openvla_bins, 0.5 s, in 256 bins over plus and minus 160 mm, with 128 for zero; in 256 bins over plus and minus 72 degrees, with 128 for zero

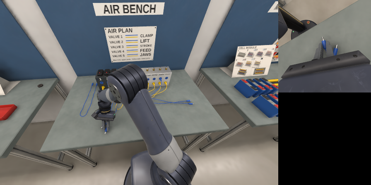R -213 233 652, -4 96 29, -100 -7 6, 13. Base. Camera 657, 0 -69 -72

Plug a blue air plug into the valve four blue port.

137 51 86 128 167 168 0 128 128 128
